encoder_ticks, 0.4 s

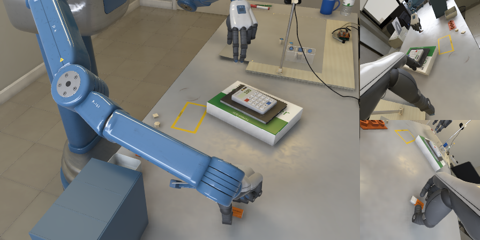R joints 51 41 -34 42 89 -87 -108, 810 -541 768, 16 0 -99, 0 100 0, 18, tips 24 39 155, 24 94 156, 9 62 105, -14 57 94, -30 56 85. L joints 30 39 -29 117 65 -81 -16, 629 160 903, 0 0 -100, -47 88 0, 136, tips 21 16 175, 34 -149 177, 9 -149 178, -14 -57 93, -31 -56 84. Torso joints 379. Camera 883 -1107 1529, -29 73 -62, 93 36 -1
2632,2515,1665,2521,3062,1059,819,18,24,39,155,24,94,156,9,62,105,-14,57,94,-30,56,85,2391,2496,1717,3383,2786,1122,1872,136,21,16,175,34,-149,177,9,-149,178,-14,-57,93,-31,-56,84,379

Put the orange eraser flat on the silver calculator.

2631,2507,1665,2505,3058,1065,806,18,24,39,155,24,94,156,9,62,105,-14,57,95,-29,56,85,2391,2496,1717,3383,2786,1122,1872,136,21,16,175,34,-149,177,9,-149,178,-14,-57,93,-30,-56,84,379
